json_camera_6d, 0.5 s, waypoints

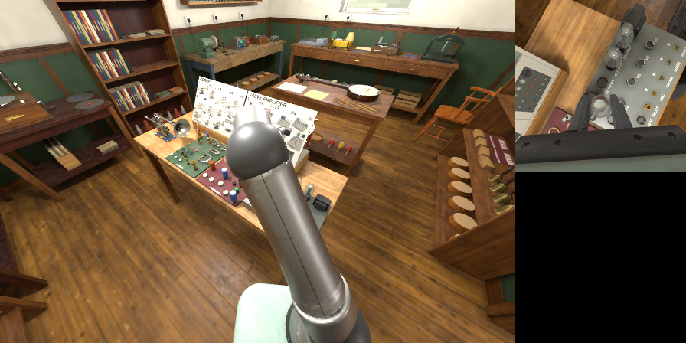R 91 -36 742, 41 66 63, -9 71 -69, 29. Head 5 46. Camera 718, 0 -70 -72
{"arm": {"position": [0.091, -0.036, 0.742], "rotation": [0.909, -0.225, -0.351, -0.091, 0.714, -0.694], "gripper": 0.029}, "head": [0.079, 0.799]}

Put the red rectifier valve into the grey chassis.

{"arm": {"position": [0.134, -0.005, 0.759], "rotation": [0.852, -0.047, -0.521, -0.361, 0.668, -0.651], "gripper": 0.021}, "head": [0.077, 0.799]}
